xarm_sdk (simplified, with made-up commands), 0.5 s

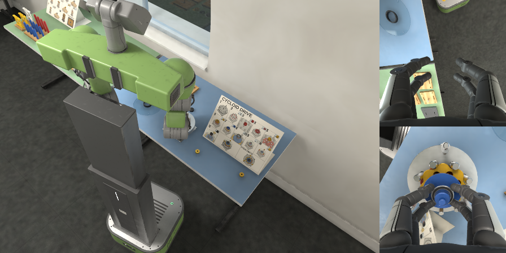R 435 -27 129, 0 0 -100, 85 53 0, 30, tips 19 -23 147, 18 23 147, -18 22 147, -18 -23 147. L 294 507 338, 0 0 -100, -93 37 0, 49, tips 18 33 147, 18 -32 147, -18 -32 146, -18 32 146. Base. Camera -586 -561 1462, 57 26 -78, 45 -89 4
right.set_servo_cartesian([434.6, -26.7, 129.3, 179.9, -0.1, 121.7])
right.set_gripper_position(201)
right.move_thumb(19.0, -23.1, 146.7)
right.move_index(18.4, 22.8, 146.7)
right.move_middle(-18.4, 22.3, 146.6)
right.move_ring(-18.4, -22.8, 146.5)
left.set_servo_cartesian([293.7, 507.2, 337.5, -179.8, -0.1, -111.7])
left.set_gripper_position(333)
left.move_thumb(18.5, 33.2, 146.7)
left.move_index(18.4, -32.3, 146.6)
left.move_middle(-18.4, -32.1, 146.3)
left.move_ring(-18.4, 32.3, 146.2)
base.move(0.0, 0.0, 0.0)

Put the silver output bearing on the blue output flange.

right.set_servo_cartesian([434.0, -34.4, 164.8, 180.0, -0.2, 121.4])
right.set_gripper_position(285)
right.move_thumb(18.8, -29.0, 146.7)
right.move_index(18.4, 29.7, 146.6)
right.move_middle(-18.4, 29.9, 146.6)
right.move_ring(-18.4, -29.5, 146.3)
left.set_servo_cartesian([359.8, 434.1, 267.0, -179.7, -0.1, -136.5])
left.set_gripper_position(417)
left.move_thumb(18.5, 39.3, 146.7)
left.move_index(18.4, -39.1, 146.6)
left.move_middle(-18.4, -38.9, 146.3)
left.move_ring(-18.4, 39.1, 146.1)
base.move(-0.2, 0.0, 0.0)
